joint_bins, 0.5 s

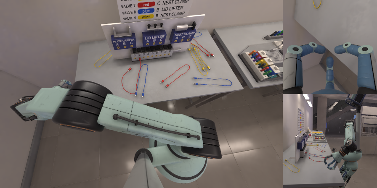R joints -72 57 62 -58 64 -71, 355 600 111, 69 -9 -72, -71 9 -70, 24, tips 0 -20 132, 17 10 132, -18 10 132. Torso joints 285. Base. Head -9 68. Camera 28 201 661, 37 -6 -93, -16 -99 0

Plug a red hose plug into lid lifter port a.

136 117 147 131 126 136 44 128 128 128 128 128 128 128 128 128 128 128 128 128 128 128
